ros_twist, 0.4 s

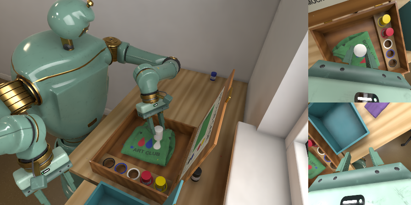R 447 -345 163, 23 -5 -97, -22 -97 0, 55. L 530 19 135, 35 -15 -92, -40 -91 0, 33. Base. Camera 778 -419 672, -40 67 -63, 85 53 1

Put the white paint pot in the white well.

right_twist: {linear: {x: 0.000, y: 0.000, z: 0.000}, angular: {x: 0.00, y: 0.00, z: 0.00}}
right_gripper: {position: 0.055}
left_twist: {linear: {x: -0.017, y: -0.198, z: -0.015}, angular: {x: 0.00, y: 0.00, z: -0.47}}
left_gripper: {position: 0.000}
cmd_vel: {linear: {x: 0.000, y: 0.000}, angular: {z: 0.000}}
